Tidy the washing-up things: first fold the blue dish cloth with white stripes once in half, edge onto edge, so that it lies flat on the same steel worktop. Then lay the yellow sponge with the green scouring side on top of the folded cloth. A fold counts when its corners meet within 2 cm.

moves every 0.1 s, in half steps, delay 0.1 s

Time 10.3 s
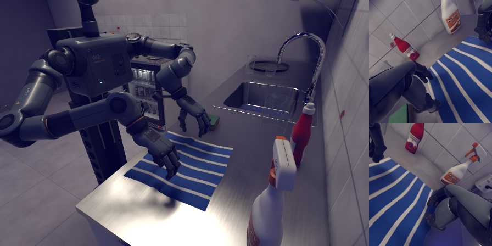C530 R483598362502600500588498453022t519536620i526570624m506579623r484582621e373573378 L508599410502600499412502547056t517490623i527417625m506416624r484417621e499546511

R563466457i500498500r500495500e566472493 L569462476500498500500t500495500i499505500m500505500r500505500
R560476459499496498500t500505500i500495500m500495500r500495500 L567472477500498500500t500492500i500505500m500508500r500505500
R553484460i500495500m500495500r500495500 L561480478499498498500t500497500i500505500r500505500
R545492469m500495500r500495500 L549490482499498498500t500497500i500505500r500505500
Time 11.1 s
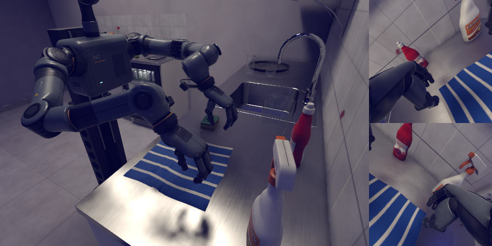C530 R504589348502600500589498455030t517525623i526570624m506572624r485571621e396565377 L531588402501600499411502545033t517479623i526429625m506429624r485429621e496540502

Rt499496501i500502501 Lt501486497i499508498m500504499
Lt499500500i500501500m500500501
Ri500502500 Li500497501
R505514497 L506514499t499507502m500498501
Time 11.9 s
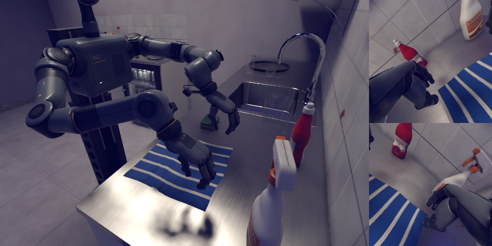C530 R506595347502600500589498455029t517524624i526570625m506570624r485570621e398567379 L534595400502600499411502545030t517477624i526430625m506430625r485430621e494544500

R509566495 L512570494
R504552498 L505556497
R500538500498502501500 L502542499
R500528500 L500532500500502500500
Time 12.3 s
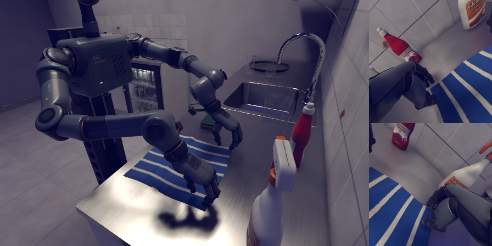C530 R509609345502600500589498455030t517524624i526570625m506570624r485570621e400571382 L537610399502600499411502545030t517477624i526430625m506430625r485430621e491550496

R500524500 L500526500
R498522501 L500518500
hold
Rt501498500
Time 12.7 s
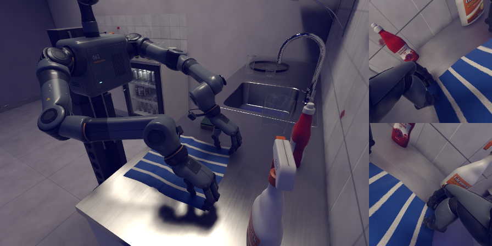C530 R509612345502600499589498454029t516525623i526570625m506570624r485570621e401572383 L537614399502600499411502546028t517475623i526430625m506430625r485430621e490551495

hold
Rr500499500 Lt500500501i500501500m500501500r500501500
Rt501503500i500498500m500499500r500495500 L504514498t500497500i500502500r501506500
R499520498t502514497i499492498m500496499 L502510499t501492498i500505499m500503499
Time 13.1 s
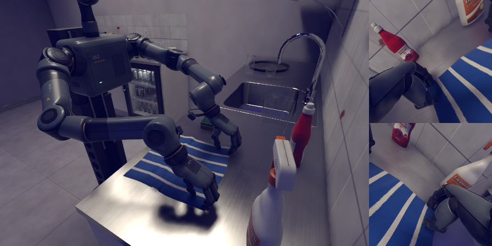C530 R509612345502600499589498454029t516525623i526570624m506570624r485570621e401572383 L536614399502600499411502546028t516475624i526431625m506431625r485430621e490551495

R497518499t503526492i499485496m500493498 L502510499t502482495i499510497m500506498r501506500
Rt505534487i499481494m500490497r500498500 L502510499t503474491i499514496m500508497
R497516499i499486495m500492498r500497500 Lt503472488i499515495m500508497
Rt502514494i499490497m500494499r500496500 L499504503t503479490i499513496m500507498r500502500
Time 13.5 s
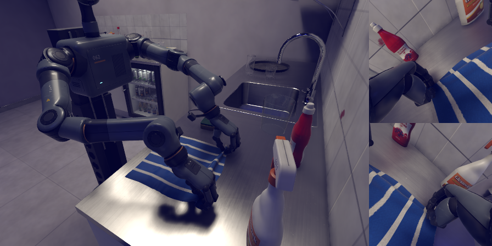C530 R509613345502600499589497454000t518548616i524557621m506561621r486565621e400573383 L536614399502600499411502546000t518456618i525442622m506438622r486437621e490552495

R494512501t502512495i499489497m500495500r500495500 L497504504t503482492i499512496m500506499r500503500
R496512500i499488497r500496500 L499504503i499514495m500505499r500503500
R496514500501500502500t503514493i499486495m500495499r500495500 L498504501t504482491i499515495m500506499r500504500
R494514501t503513494i499486495m500495499r500496500 Li499516494m500507498r500504500
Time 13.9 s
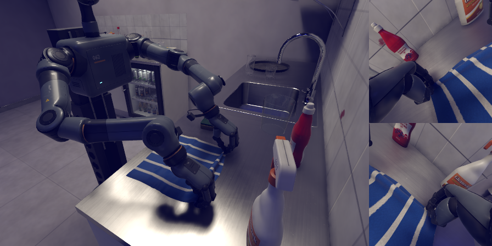C530 R509613346503600499589497454000t517550616i524557622m506557622r486560621e399573382 L536614399502600499411502546000t517452618i525441623m506441622r486440621e490552496

Rt504515492i499485494m500494498r500496500 L498506501t504482490i499516494
R494514501i499484494 L498506501t504480490i499517494m500507498r500503500
Rt504516492r500498500 L498506501m500507498
R494514501t504517491m500495498 L499506503i499517493m500508497r500502500
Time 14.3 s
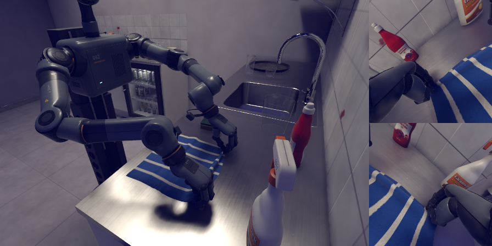C530 R508613346503600499589497454000t517550617i524556623m506555622r487556621e399573382 L535614399502600499411502546000t517453618i524442623m506442623r487444621e491552496

Ri499483493r500499500 Lt505479489i499518492m500509497r500502500
R495516498t504517491m500494498r500498500 L498508501t505478488r500502500
R495508498 L498500501
R493498499t504518490 L498490501i498519492m500510496r500501500
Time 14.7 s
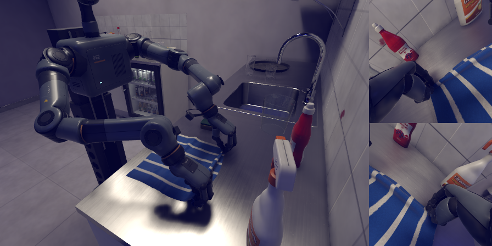C530 R507612346503600499589497454000t517551618i524556623m506555622r487554621e398574382 L535614400502600499411502546000t516452619i524442624m506442624r487446621e491552497

R494484501i499482492m500493497 L496474502r500501500
R490464503r500499500e490484489 L493460504e509490513
R484444508e483478484 L486446512t505477488r500501500
R475436517t504519490 L475438517i498519491
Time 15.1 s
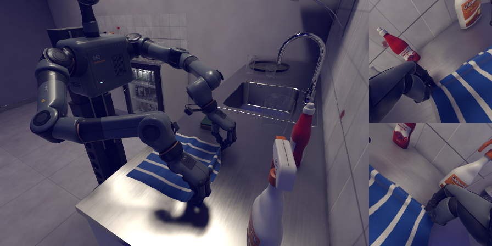C530 R505608346502600499589498454000t517551618i524556623m506554623r487553621e396572381 L533608400502600499411502546000t516452619i524443624m506443624r487447621e492550499

R478450514i498482492 L476452514t506477487m500511495r500501500
R489478505t500491506i500499501m500499502r500495500 L488478506500500500500t506476487i498520491r500501500
Rt500492505i500498501m500498502
Ri500496500m500497501r500500499
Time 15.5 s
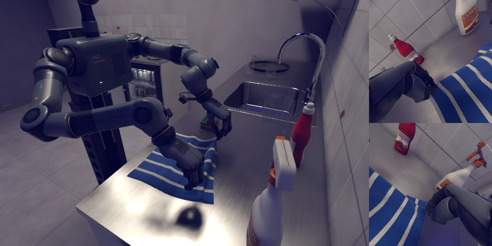C530 R502599349502600499589498454000t517548621i524557625m506554624r487550621e392570378 L530600402502600499411502546000t515452620i524444624m506442624r487448621e495547503

Ri499494500 Lm500512495r500501500
Rt500501500i500496499r500503500 L498498501
Lt506476486
Ri500497498m500498499
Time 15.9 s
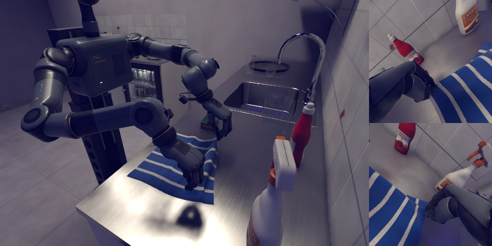C530 R502599349502600499589498454000t517544623i524555625m506552625r487551621e392570378 L530600402502600499411502546000t515452620i524444624m506442625r487449621e495547503

hold
hold
hold
hold
R500498500 L502504499
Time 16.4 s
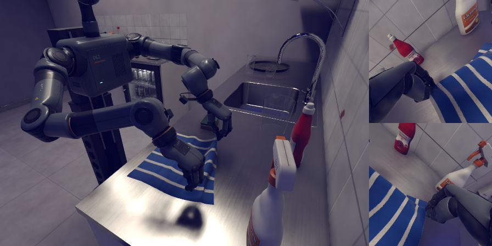C530 R502600349502600499589498454000t517545623i524555625m506552625r487551621e392570378 L530600402502600499411502546000t515452620i524444624m506442625r487449621e495547503

R502496499t501500500i500498499m500500499r500501500 L505512497
R504494498t500492501i500503500m500506500r499507500 L507518496
R504494498t500494501i500500499m500503500r500504500 L509520495
R504492498t500489501i500505500m500507500r499508500 L509522495
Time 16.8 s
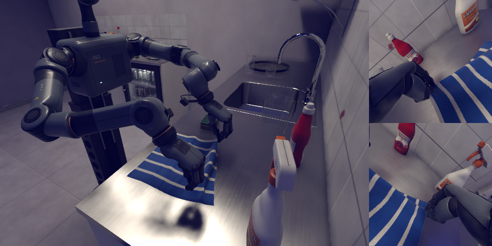C530 R502599348502600499589498454000t517544623i524556625m506553624r487553621e393569378 L531602402502600499411502546000t515452620i524444624m506442625r487449621e495547502

R504490498t500496500i500501500m500502500r500502500 L511524495
R505490497t500493500i501507500m500507500r499507500 L511524495
R505492497t500498500i500501500m500502500r500502500 L511524495
R504494500t500493500i501507500m500507500r499507500 L507522496
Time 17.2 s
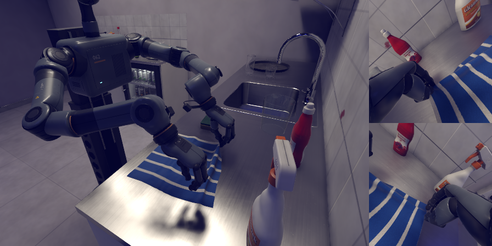C530 R503597348502600499589498454008t517535624i525559625m506559625r486559621e394568378 L533607401502600499411502546000t515452620i524444624m506442625r487449621e493549500

R503496501t500498500i500502500m500502500r500502500 L507518496
R502496499t500493500i501507500m500507500r499506500 L505512497
R502496499t500490500i501509500m500509500r499509500 L504508498
hold
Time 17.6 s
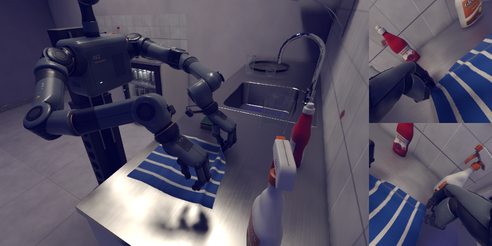C530 R504596348502600499589498454018t517530624i525564624m506564625r486565621e395568378 L535611400502600499411502546000t515452620i524444624m506442625r487449621e492551498

hold
Ri500502500
hold
R502500499
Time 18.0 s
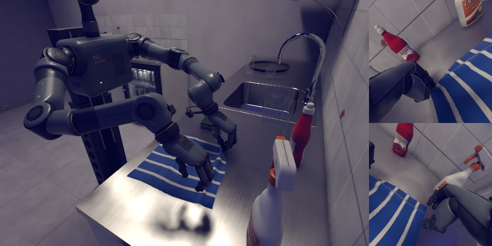C530 R504596348502600499589498454036t517521624i526573625m506573625r485573621e395568378 L535612400502600499411502546000t515452620i524444624m506442625r487449621e492551498

R515508499
R529520499
R535536498
R533550499
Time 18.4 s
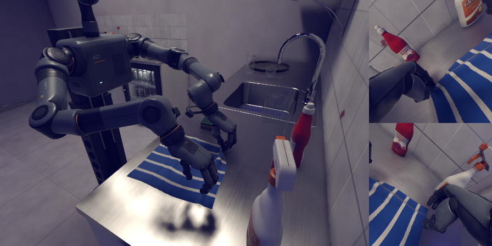C530 R508599347502600499589498454036t517520624i526573625m506573625r485573621e398568379 L535611400502600499411502546000t515452620i524444624m506442625r487449621e492551498

R521554498
R511550499
R504538500
R500528500
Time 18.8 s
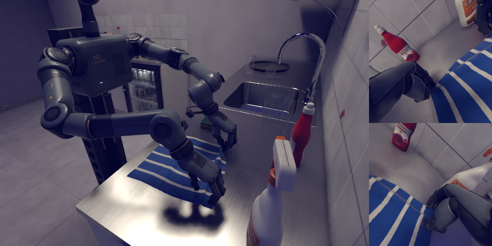C530 R513610347501600499589498454036t517520624i526573625m506573625r485573621e404570383 L535612400502600499411502546000t515452620i524444624m506442625r487449621e492551498

R500522500
R500516500
R498516501
hold
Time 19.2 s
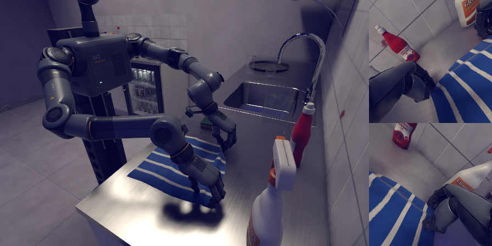C530 R513612347502600499589498454036t516520624i526573625m506573625r485573621e404571384 L535611400502600499411502546000t515452620i524444624m506442625r487449621e492551498

R499516498t501500500
hold
Rt501502500i500498500m500498500r500498500
Rt501508499i500496499r501494500
R497514499t502518496i499491498m500495498
Rt503530491i499485496m500492497
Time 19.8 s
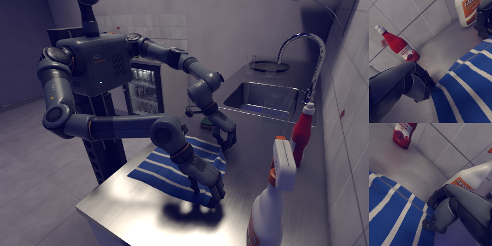C530 R513612347502600499589498454034t516521623i526571624m506571624r485571621e404572384 L535611400502600499411502546000t515452620i524444624m506442625r487449621e492551498

R497512499t504533487i499483495m500490497r500497500
R496510500t503524490i499486496m500491498r500497500
Rt502514494i499490497m500493499r500496500
R494506501i499488497m500495500r500495500
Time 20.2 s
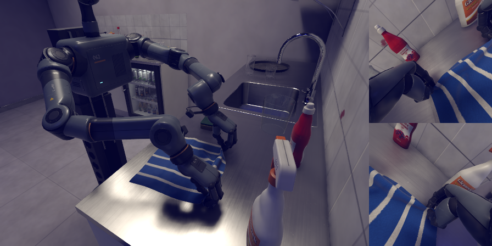C530 R513613347502600499589498454000t518547616i525559621m506562621r486566621e403572384 L535612400502600499411502546000t515452620i524444624m506442625r487449621e492551498

Rt503513494i499487496m500495499r500495500
R496508500t502513494i499486496m500495499r500495500
R494510501t503515493i499485495m500494498r500496500
Rm500494499
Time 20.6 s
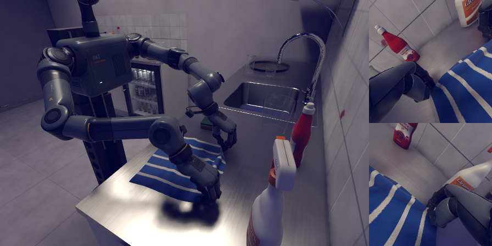C530 R512613348503600499589497454000t518548617i525559623m506559622r486560621e402572383 L535611400502600499411502546000t515452620i524444624m506442625r487449621e492551498

R494510501t503516492i499484494m500494498r500498500
Rt503518491i499483493m500493497r500498500
R495510503i499482493m500493497r500498500
Rt503519490
